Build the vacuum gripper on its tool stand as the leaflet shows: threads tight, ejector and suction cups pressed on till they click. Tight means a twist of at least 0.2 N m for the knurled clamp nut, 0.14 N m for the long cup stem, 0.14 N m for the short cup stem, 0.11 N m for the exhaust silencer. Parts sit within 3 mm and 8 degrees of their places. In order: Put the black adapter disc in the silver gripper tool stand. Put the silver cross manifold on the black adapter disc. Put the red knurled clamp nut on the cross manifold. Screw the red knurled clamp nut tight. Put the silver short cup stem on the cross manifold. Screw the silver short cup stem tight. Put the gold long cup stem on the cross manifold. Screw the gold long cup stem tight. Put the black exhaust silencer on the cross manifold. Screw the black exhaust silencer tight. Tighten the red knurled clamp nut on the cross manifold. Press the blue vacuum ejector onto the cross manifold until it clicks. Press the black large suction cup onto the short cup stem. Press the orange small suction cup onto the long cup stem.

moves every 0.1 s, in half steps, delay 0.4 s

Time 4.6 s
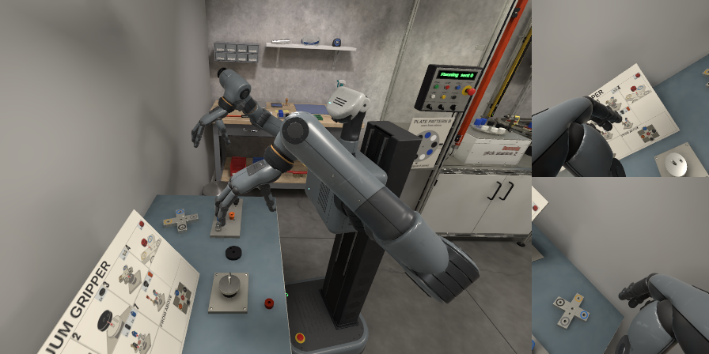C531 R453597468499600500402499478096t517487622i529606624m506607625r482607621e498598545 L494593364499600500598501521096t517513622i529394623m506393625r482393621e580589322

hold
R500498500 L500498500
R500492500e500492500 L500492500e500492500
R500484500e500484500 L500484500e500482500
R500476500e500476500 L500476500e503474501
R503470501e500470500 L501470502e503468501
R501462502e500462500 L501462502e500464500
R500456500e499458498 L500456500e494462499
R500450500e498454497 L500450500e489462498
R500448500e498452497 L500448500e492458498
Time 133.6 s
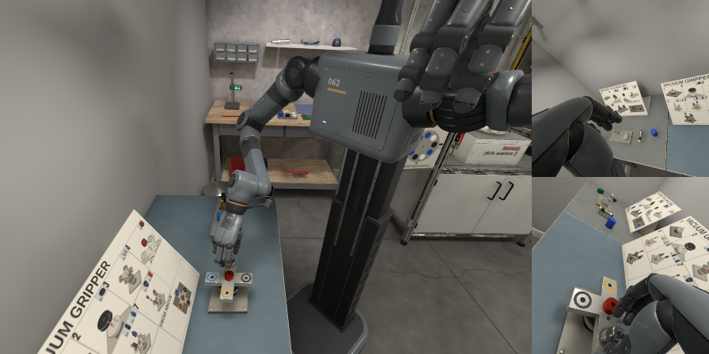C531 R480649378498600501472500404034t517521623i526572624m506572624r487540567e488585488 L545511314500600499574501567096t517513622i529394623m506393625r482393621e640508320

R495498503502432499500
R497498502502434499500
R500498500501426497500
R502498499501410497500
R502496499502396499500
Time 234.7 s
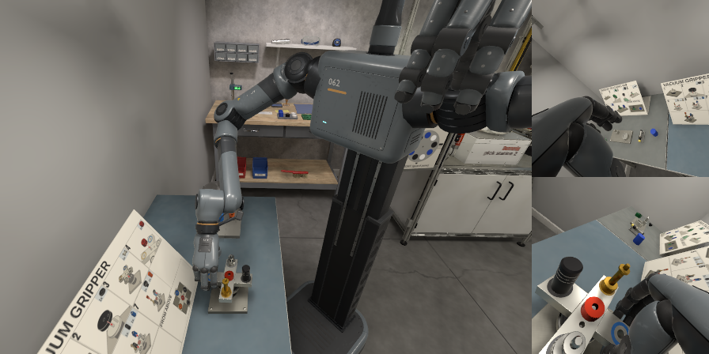C531 R468658365499600500501500400030t517519624i525566625m506566625r487540566e470573470 L545511314500600499574501567096t517513622i529394623m506393625r482393621e640508319

R500498493i499491498r500500497
R501498490
hold
Rt502522495i499493498r500501497
hold
hold
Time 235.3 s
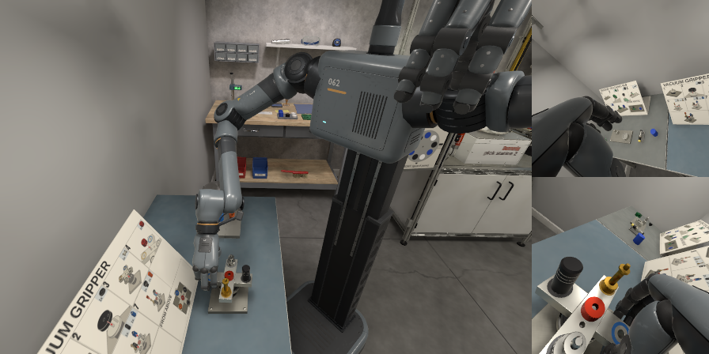C531 R468658365499600500501500400029t517520624i525565624m506565624r487540561e470573470 L545511314500600499574501567096t517513622i529394623m506393625r482393621e640508319

R499498491
R501498490m500494498r500501499
R501498487
hold
hold
hold
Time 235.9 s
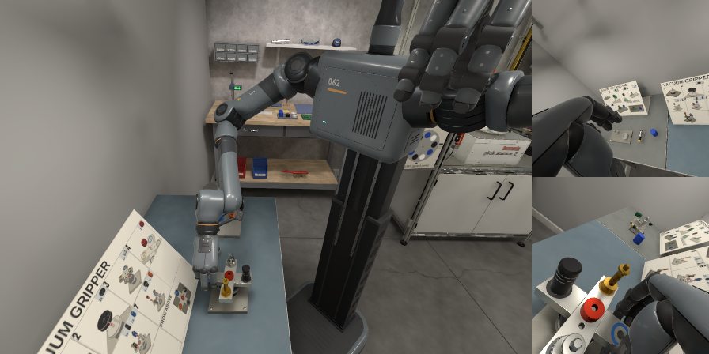C531 R468658365499600500501500400029t517519624i525564624m506564624r487541557e470573469 L545511314500600499574501567096t517513622i529394623m506393625r482393621e640508319

R500498486t503533491i499490497m500491497
R501498483t504539487i499487495m500489495
R501498483
R500498481t504539488
hold
Ri499489496
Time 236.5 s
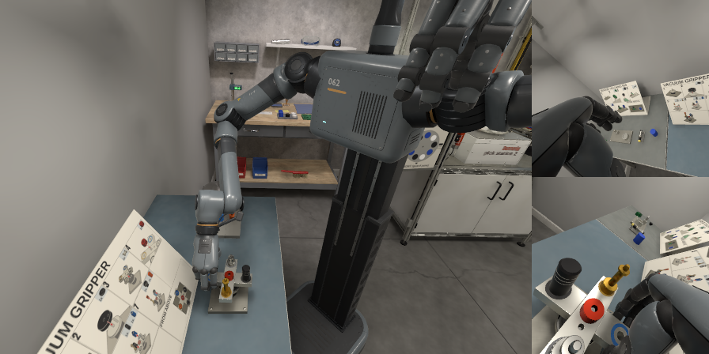C531 R468658364499600501500501400028t517518624i525563624m506562624r486542556e470573469 L545511314500600499574501567096t517513622i529394623m506393625r482393621e640508319

R501498483m500491496
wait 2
R501498490
R501498497496500501500
R500498500497502499500
R501498504497504499500t503529492i499490497m500492497
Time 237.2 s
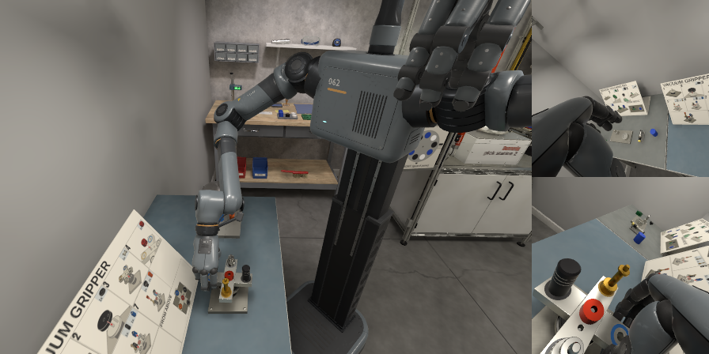C531 R468658364499600501500501400028t516517624i525562624m506562623r486542556e470573468 L545511315500600499574501567096t517513622i529394623m506393625r482393621e640508319

R501498504t501509499i500496499m500496499
R501498504498502501500t500498500i500499499m500499499
R501498504500502500500t500497500i500500499m500499499 L498498501
Rt500497500m500500499
R499498506t501497500i500501500m500501499 L499500503
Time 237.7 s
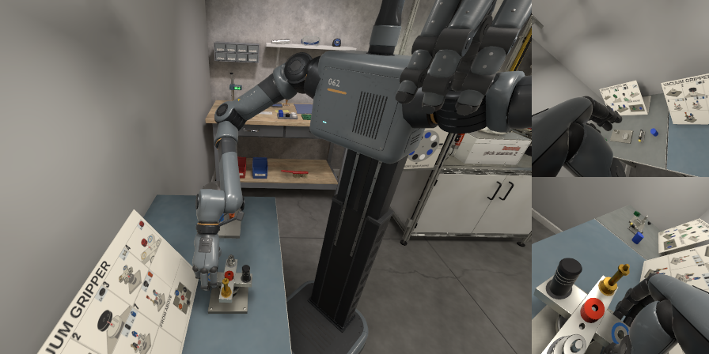C531 R468658365499600500499500400028t516520624i525564624m506565624r486542556e471573470 L545511313500600499574501567096t517513622i529394623m506393625r482393621e640508319

R499494506500502500500t501495499i500505500m500506499r500499502
R503480505500510500500t500496500i501511501m500511500r500499505
R511464502500522500500t500505500i501506500m500506500r500500506
R525460498500548500500t500507500i500502500m500501500r500499506
R534462497500572500500t500507500i500497500m500497501r500499505e564568517
